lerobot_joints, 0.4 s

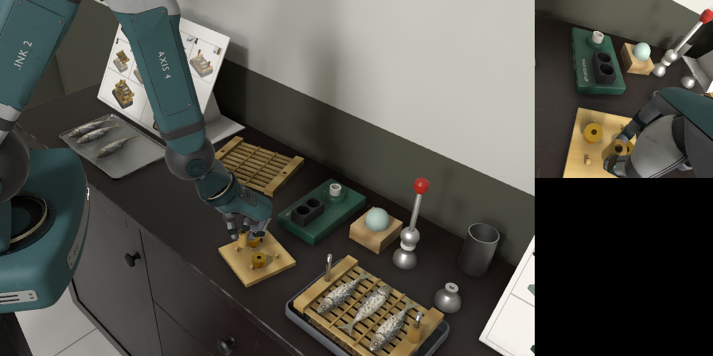R joints -12 26 145 -20 20, 415 105 921, -14 18 -97, 99 -6 -15, 7, tips 15 31 124, 16 60 126, 7 44 64. Torso joints 708. Base. Camera 343 -625 1597, 12 79 -60, 99 -15 1
{"j1.pos": -12.5, "j2.pos": 25.6, "j3.pos": 144.8, "j4.pos": -20.1, "j5.pos": 20.2, "grip.pos": 7, "thumb_x.pos": 15.0, "thumb_y.pos": 30.6, "thumb_z.pos": 124.4, "index_x.pos": 15.5, "index_y.pos": 60.1, "index_z.pos": 125.6, "middle_x.pos": 6.7, "middle_y.pos": 44.4, "middle_z.pos": 64.2, "t1.pos": 708.2, "forward.pos": 0.0, "left.pos": 0.0, "turn_left.pos": 0.0}

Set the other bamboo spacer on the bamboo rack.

{"j1.pos": -8.8, "j2.pos": 20.8, "j3.pos": 142.3, "j4.pos": -13.6, "j5.pos": 19.0, "grip.pos": 0, "thumb_x.pos": 15.9, "thumb_y.pos": 42.5, "thumb_z.pos": 121.1, "index_x.pos": 17.5, "index_y.pos": 47.8, "index_z.pos": 121.7, "middle_x.pos": 6.7, "middle_y.pos": 45.4, "middle_z.pos": 62.7, "t1.pos": 708.2, "forward.pos": 0.0, "left.pos": 0.0, "turn_left.pos": 0.0}
